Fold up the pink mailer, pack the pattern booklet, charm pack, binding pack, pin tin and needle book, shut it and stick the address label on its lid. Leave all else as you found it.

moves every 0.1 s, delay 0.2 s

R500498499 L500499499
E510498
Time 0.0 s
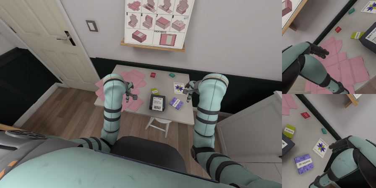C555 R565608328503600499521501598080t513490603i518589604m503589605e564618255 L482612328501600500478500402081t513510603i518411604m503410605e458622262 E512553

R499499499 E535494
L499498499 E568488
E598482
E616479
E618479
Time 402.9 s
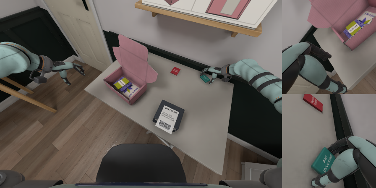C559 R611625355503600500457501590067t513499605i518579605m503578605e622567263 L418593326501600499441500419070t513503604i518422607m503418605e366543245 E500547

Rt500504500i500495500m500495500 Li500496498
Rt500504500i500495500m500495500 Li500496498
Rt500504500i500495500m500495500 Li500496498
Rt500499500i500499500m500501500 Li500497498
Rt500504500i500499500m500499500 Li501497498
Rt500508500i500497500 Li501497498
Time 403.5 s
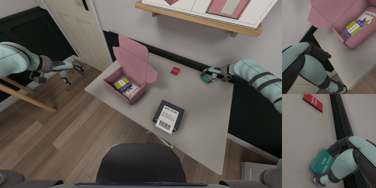C559 R611625355503600500457501590055t513503605i517571605m504571605e622567263 L418593326501600499441500419070t513503604i517422607m503418605e366543245 E500547

Rm500498500 Li500496498
Ri500496500m500497500 Li500496498
Rt500507500i500495500m500496500 Li500496498
Li500496498
R500498499 Li500497498
Li500497498
Li500497498
Li501496498
Li501496498
Li500496498
Li500496498
Li500496498
R500495499 Li500497498
R500492499 Li500497498
R500490499 Li500497498
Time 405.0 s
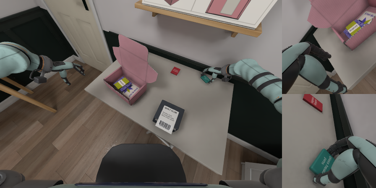C559 R611625355503600500457501590054t513504605i518571605m503571605e622567263 L418593326501600499441500419070t513503604i517422607m503418605e366543245 E500547

R499487499 Li500496498
R499485499500499500500 Li500496498
R500483499 Li501496498
R500480499 Li501496498
R500479499 Li500496498
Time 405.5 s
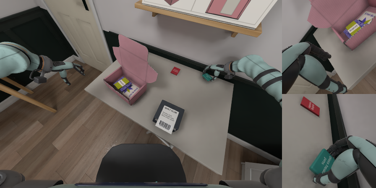C559 R611619356503600501456501590054t513504605i518571605m503571605e623564262 L418593326501600499441500419070t513503604i517422607m503418605e366543245 E500547

R500485499 Li500497498
Li500497498
Li500497498
Li500496498
R498498498 Li500496498
R482495491500496500500 Li500496498
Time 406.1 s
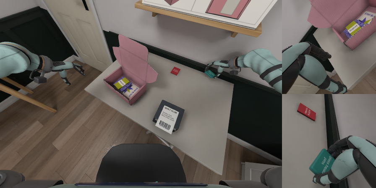C559 R611612356503600500456501590054t513504605i518571605m503571605e624561262 L418593326501600499441500419070t513503604i517422607m503418605e366543245 E500547

R465491482500492500500 Li501496498
R456489479500491500500 Li501496498
R452489479500490500500 Li500497498
R452490479500489501500 Li500497498
R453490478500490501500 Li500497498
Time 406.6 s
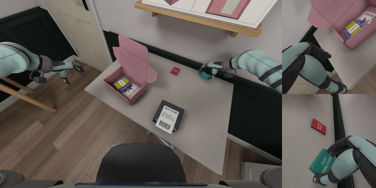C559 R595609349503600501446501584054t513504605i518571605m503571605e626558259 L418593326501600499441500419070t513503604i518422607m503418605e366543245 E500547

R454490479500490501500 Li500496498
R453490479499489501500 Li500496498
R453490479499489500500 Li500496498
R454490478500490500500 Li500496498
R456490475500490501500 Li500497498
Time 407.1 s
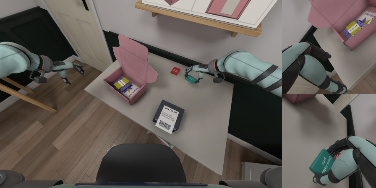C559 R572605338503600502432501574054t513504605i518571605m503571605e626556259 L418593326501600499441500419070t513503604i517422607m503418605e366543245 E500547

R459491471500490501500 Li501497498
R462493467500490501500 Li501497498
R464493463499490501500 Li500496498
R466493460499490500500 Li500496498
R466493461500491500500 Li500496498
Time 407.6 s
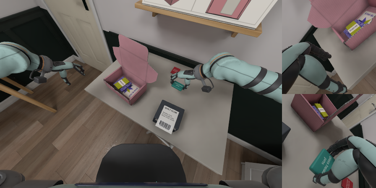C559 R546600322502600503418500558054t513504605i518571605m503571605e624557263 L418593326501600499441500419070t513503604i518422607m503418605e367543245 E500547

R462494469499500500500 Li500496498
R456497478499511501500 Li500496498
R456498485500516501500 Li500497498
R460498490500518501500 Li500497498
R465498498500518501500 Li501497498
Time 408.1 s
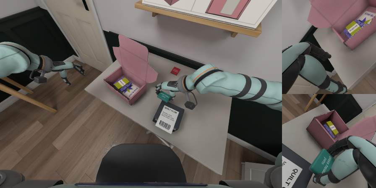C559 R524599306503600502420501560054t513504605i518571605m503571605e617561273 L418593326501600499441500419070t513503604i517422607m503418605e367543246 E500547

R469499504500518500500 Li501496498
R472499508500518500500 Li500496498
R475499509500518501500 Li500496498
R479499511501518501500 Li500496498
R482499513501518500500 Li500496498
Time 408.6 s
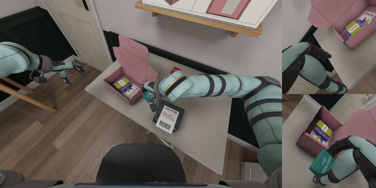C559 R506599307503600501445501584054t513504605i518571605m503571605e596565290 L418593326501600499441500419070t513503604i517422607m503418605e367543245 E500547

R484500513500517500500 Li500497498
R484500514500517500500 Li500497498
R485500515501518500500 Li500497498
R485500514501518501500 Li500496498
R485501514500518501500 Li501496498
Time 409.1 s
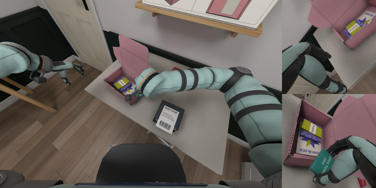C559 R496600315504600500477501597054t513504605i518571605m503571605e578563298 L418593326501600499441500419070t513503604i517422607m503418605e367543245 E500547

R486501515500517500500 Li501496498
R488501515501517500500 Li500496498
R489502515501517500500 Li500496498
R491507513500515500500 Li500497498
R493513511501513501500 Li500497498
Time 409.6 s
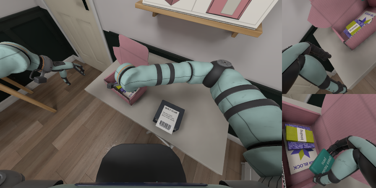C559 R489601324503600499511501599054t513504605i518571605m503571605e562559302 L418593326501600499441500419070t513503604i517422607m503418605e367543245 E500547

R497525507501508501500e490520495 Li500497498
R501536502 Li500496498
R502534499 Li500496498
R502526498 Li501496498
R501517499 Li501496498
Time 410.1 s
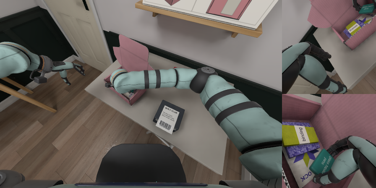C559 R486615329503600498527501596054t513504605i518571605m503571605e554565300 L418593326501600499441500419070t513503604i517422607m503418605e367543245 E500547

R501511500 Li500496498
R501506499 Li500497498
Li500497498
R501498499 Li500497498
Li500496498
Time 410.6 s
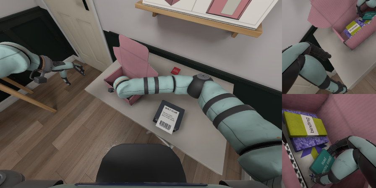C559 R486623329503600499526501596054t513504605i518571605m503571605e554571298 L418593326501600499441500419070t513503604i517422607m503418605e367543245 E500547

Li500496498
Li500496498
Li500496498
R502498499 Li501497498
Li501497498
Li500497498
Li500496498
Li500496498
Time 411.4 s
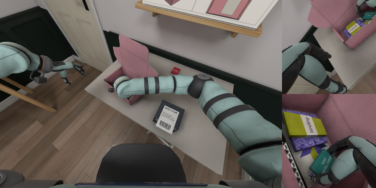C559 R487623329503600499526501596054t513504605i518571605m503571605e554571298 L418593326501600499441500419070t513503604i517422607m503418605e367543245 E500547

Rt500504500i500498500m500498499 Li500496498
Rt500501500i500499500m500499500 Li500496498
Rt500499500i500501500m500501500 Li500496498
Rt500499500i500502500m500502500 Li500497498
Rt500498500i500503500m500503500 Li501497498
Rt500497500i500503500m500503500 Li501497498
Rt500495500i500506500m500507500 Li500496498
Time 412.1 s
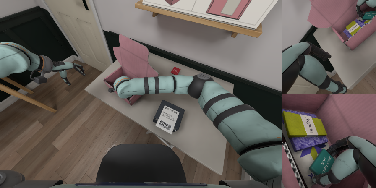C559 R487623329503600499526501596057t513503604i518573605m503572605e554571298 L418593326501600499441500419070t513503604i517422607m503418605e367543245 E500547

Rt500497500i500506500 Li500496498
Ri500504500 Li500496498
Li500496498
Li500496498
Li500497498
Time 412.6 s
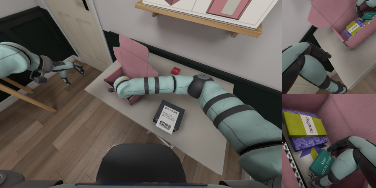C559 R487623329503600499526501596069t513498604i518580606m503580605e554571298 L418593326501600499441500419070t513503604i517422607m503418605e367543245 E500547

Li500497498
Li500497498
Li501496498
R501489498 Li501496498
R500469498 Li500496498
R501455497 Li500496498
R502453496500498500500 Li500496498
R504462494500494500500 Li500497498
R508478488500488499500 Li500497498
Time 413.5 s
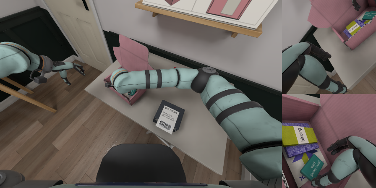C559 R487609328502600499526500597069t513499604i518580606m503580605e555565300 L418593326501600499441500419070t513503604i517422607m503418605e367543245 E500547

R512490484500484499500 Li500497498
R514495483500483500500 Li500496498
R515496483499483500500 Li501496498
R515496483499482500500 Li501496498
R516497483500482500500 Li500496498
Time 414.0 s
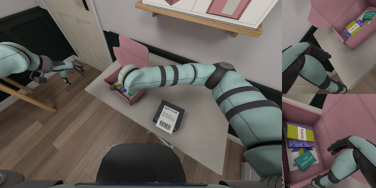C559 R492600321503600500500500600069t513499604i518580606m503580605e565561301 L418593326501600499441500419070t513503604i517422607m503418605e367543245 E500547

R516498483500483500500 Li500497498
R516498484499483500500 Li500497498
R517497484499483500500 Li500497498
R519497484500483500500 Li500496498
R520498485500482500500 Li500496498
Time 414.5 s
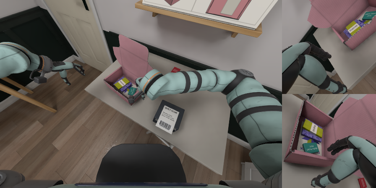C559 R500600313503600501466500594069t513499604i518580606m503580605e581564297 L418593326501600499441500419070t513503604i517422607m503418605e367543245 E500547

R522499487499482500500 Li500496498
R527499490499483499500 Li500496498
R530498491500483499500 Li501496498
R530498491500483500500 Li501496498
R533499495500483500500e537494468 Li500497498
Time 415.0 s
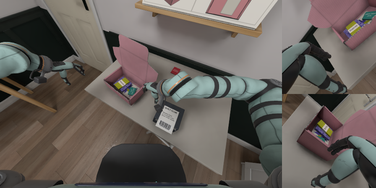C559 R512599306503600502436501577069t513499604i518580606m503580605e599565288 L418593326501600499441500419070t513503604i517422607m503418605e367543245 E500547

R540499506499484500500e537489464 Li500497498
R544500516499486500500 Li500497498
R543501524500489500500 Li500496498
R539503531500493500500 Li500496498
R533504537 Li500496498
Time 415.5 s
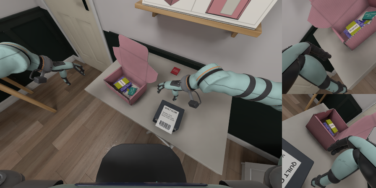C559 R532599309502600502417501555069t513499604i518580606m503580605e619559270 L418593326501600499441500419070t513503604i517422607m503418605e367543246 E500547

R529504541 Li500496498
R529505541 Li501497498
R526507541 Li501497498
R519509542501501499500 Li500497498
R514510544501502499500 Li500496498
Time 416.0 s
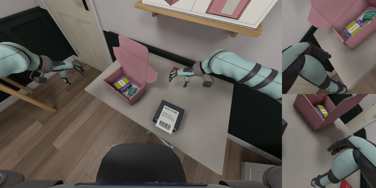C559 R549602328501600501414500552069t513499604i518580606m503580605e622558266 L418593326501600499441500419070t513503604i517422607m503418605e367543245 E500547

R512510546 Li500496498
R512509546501501499500 Li500496498
R512509546501502499500 Li500496498
R513510546502502499500 Li500496498
R513510546502502499500 Li500497498
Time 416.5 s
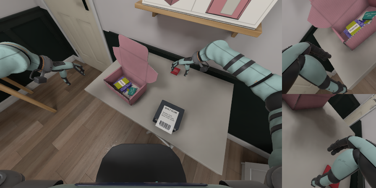C559 R558608356501600501416500554069t513499604i518580606m503580605e612564277 L418593326501600499441500419070t513503604i517422607m503418605e367543245 E500547

R509508536 Li500497498
R503503516 Li501497498
R500500503 Li501496498
R499498499 Li500496498
Li500496498
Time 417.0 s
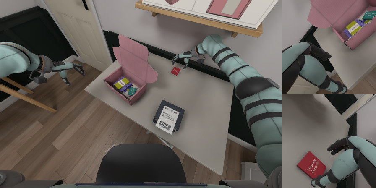C559 R564613374501600502417500556069t513499604i518580606m503580605e595566290 L418593326501600499441500419070t513503604i517422607m503418605e367543245 E500547

Li500496498
Li500496498
R499499498 Li500497498
Li500497498
Li500497498
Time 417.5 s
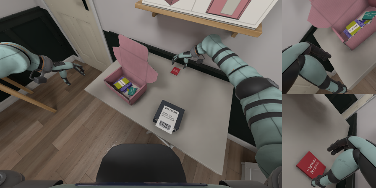C559 R563613374502600502417500556069t513499604i518580606m503580605e595566290 L418593326501600499441500419070t513503604i517422607m503418605e367543245 E500547

Li501496498
Li501496498
R500500499t500502500i500499500m500498500 Li500496498
R500510499t500504500m500499500 Li500496498
R501520498500501500500t500508501i500496501m500498500 Li500496498
R501520499t500501500i500501500m500499500 Li500497498
R500515499i500499500 Li500497498
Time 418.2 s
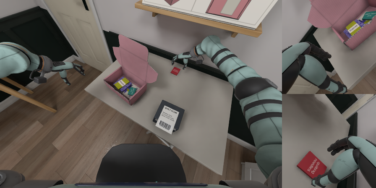C559 R563615374502600502417500556066t513500604i518579606m503579605e594567290 L418593326501600499441500419070t513503604i517422607m503418605e367543245 E500547

R500512498i500500499 Li500497498
R500510498 Li500496498
R500506498 Li500496498
Li501496498
Li501496498
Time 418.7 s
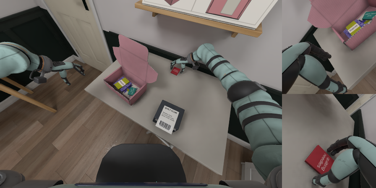C559 R563624374502600502417500556063t513502605i518577605m503578605e591571290 L418593326501600499441500419070t513503604i517422607m503418605e367543245 E500547

Li500496498
Rt500502500i500497500m500497500 Li500497498
Rt500505500i500494500m500495500 Li500497498
Ri500494500 Li500497498
Rt500505500i500494500m500495500 Li500496498
Rt500505500i500494500m500495500 Li500496498
Rt500505500i500495500m500495500 Li500496498
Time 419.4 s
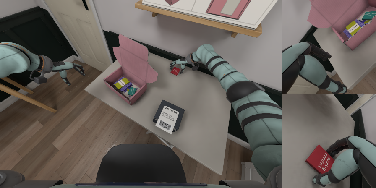C559 R563625374502600503417500556057t513504604i518573605m503575605e591572291 L418593326501600499441500419070t513503604i517422607m503418605e367543245 E500547

Rt500505500i500495500m500495500 Li501496498
Rt500505500i500495500m500495500 Li501497498
Rt500501500i500500501m500495500 Li500497498
Rm500495500 Li500497498
Ri500501500m500495500 Li500496498
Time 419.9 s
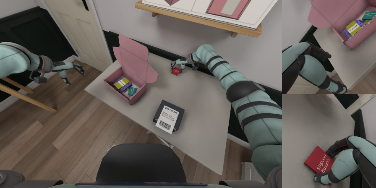C559 R563625374502600502417500556048t513507604i518567605m503569605e591571291 L418593326501600499441500419070t513503604i518422607m503418605e367543245 E500547

Rt500505500i500498499m500501500 Li500496498
Li500496498
Ri500497500 Li500496498
R501497498m500499500 Li500496498
R501494498 Li500496498
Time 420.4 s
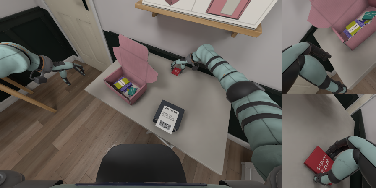C559 R563625374502600502417500556048t513506604i518567605m503567605e591572291 L418593326501600499441500419070t513503604i517422607m503418605e367543245 E500547

R500490498 Li501497498
R500486498 Li501497498
R500484498 Li500497498
R499482498 Li500496498
R499480499 Li500496498
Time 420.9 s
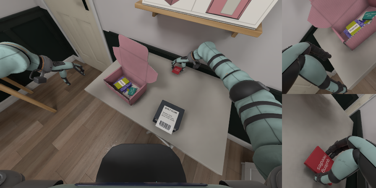C559 R563621374502600502417500556047t513507604i518567605m503567605e592570290 L418593326501600499441500419070t513503604i518422607m503418605e367543245 E500547

R500479499 Li500496498
R500486499 Li500496498
R500494498 Li500497498
Li500497498
Li500497498
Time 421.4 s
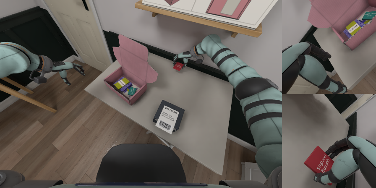C559 R563613374502600502417500556047t513507604i518567606m503567605e595567290 L418593326501600499441500419070t513503604i517422607m503418605e367543245 E500547

R500498497 Li501496498
R497494481500499500500 Li501496498
R493489461500498500500e536498476 Li500496498
R492487451500498500500 Li500496498
R492487449499498501500 Li500496498
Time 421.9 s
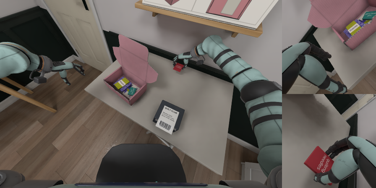C559 R562611368502600503417501556047t513507604i518567606m503567605e599567287 L418593326501600499441500419070t513503604i518422607m503418605e367542245 E500547

R492487450499498501500 Li500497498
R491488451499498501500 Li500497498
R491488451499497501500 Li500497498
R490488451 Li500496498
R482490454498498501500 Li501496498
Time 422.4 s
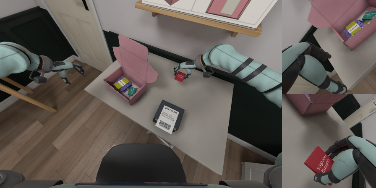C559 R556605342502600503415500553047t513507604i518567606m503567605e618562271 L418593326501600499441500419070t513503604i517422607m503418605e367543245 E500547

R472492458498498500500 Li501496498
R467493461499498500500 Li500496498
R465493463 Li500496498
R464494464499501501500 Li500497498
R462496466499504501500 Li500497498
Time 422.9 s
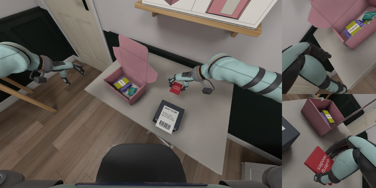C559 R543601318502600503413501550047t513507604i518567606m503567605e624557264 L418593326501600499441500419070t513503604i517422607m503418605e367543245 E500547

R458497472500510500500 Li500497498
R456497478500515500500 Li500496498
R460497489500517501500 Li500496498
R466498499500518501500 Li500496498
R470499505500518501500 Li501496498
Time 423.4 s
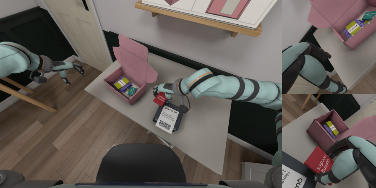C559 R521599304503600502423501564047t513507604i518567606m503567605e614562276 L418593326501600499441500419070t513503604i517422607m503418605e367543246 E500547

R471499508500518501500 Li501496498
R474499510500518500500 Li500497498
R477499511500517500500 Li500497498
R480499513501517500500 Li500497498
R482499514501518500500 Li500496498
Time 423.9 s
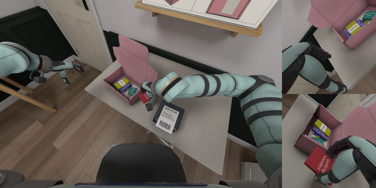C559 R505600308503600501450501586047t513507604i518567606m503567605e593565292 L418593326501600499441500419070t513503604i517422607m503418605e367543245 E500547

R483499515500518501500 Li500496498
R484499516500518501500 Li500496498
R484500515501518500500 Li500496498
R484500515501517500500 Li501497498
R485501516500517500500 Li501497498
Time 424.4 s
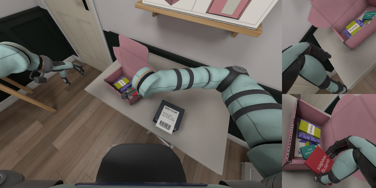C559 R495600317503600500482501598047t513507604i518567606m503567605e575563299 L418593326501600499441500419070t513503604i517422607m503418605e367543245 E500547

R486501517500517501500 Li500497498
R487502517501517501500 Li500496498
R489505515501516500500 Li500496498
R494519510500510500500e483514496 Li500496498
R499533505 Li500496498
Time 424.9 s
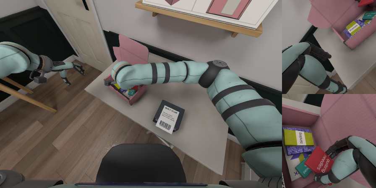C559 R487602327503600499515501599047t513507604i518567606m503567605e559559302 L418593326501600499441500419070t513503604i517422607m503418605e367543245 E500547

R501534500501500501500 Li500496498
R502527498 Li500496498
R502519498 Li500497498
R501512499 Li501497498
R501505499 Li501497498
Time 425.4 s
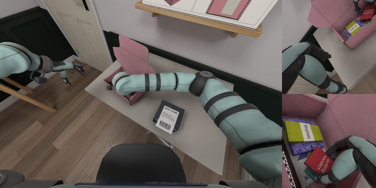C559 R485618329503600499521501598047t513507604i518567606m503567605e555569299 L418593326501600499441500419070t513503604i517422607m503418605e367543245 E500547

R501500499 Li500496498
Li500496498
Li500496498
Rt501503500i500498500 Li500496498
Rt500501500i500499500m500499500 Li500497498
Rt500499500i500501500m500501500 Li500497498
Rt500499500 Li500497498
Rt500498500i500502500m500503500 Li501496498
Rt500497500i500503500m500504500 Li501496498
Rt500495500i500507500m500508500 Li500496498
Rt500497500i500507500m500507500 Li500496498
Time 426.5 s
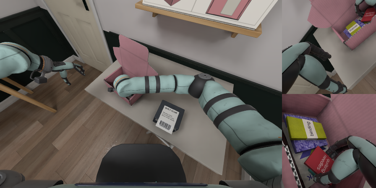C559 R486620329503600499521500598049t513506604i518568606m503568605e555571299 L418593326501600499441500419070t513503604i517422607m503418605e367543246 E500547

Rt500499500 Li500496498
Li500497498
Li500497498
Li500497498
Li500496498
Li500496498
Li501496498
Li501496498
Li500496498
Li500497498
R502498499 Li500497498
Li500497498
Li500496498
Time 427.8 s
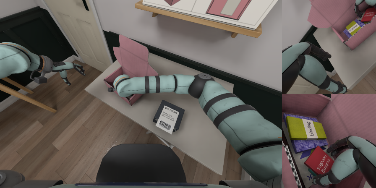C559 R486621329503600499521501598061t513502604i518575606m503576605e555571299 L418593326501600499441500419070t513503604i517422607m503418605e367543245 E500547

Li500496498
Li500496498
R500489498 Li501496498
R500468498 Li501497498
R501457497500499500500 Li500497498
R504460493500496500500 Li500497498
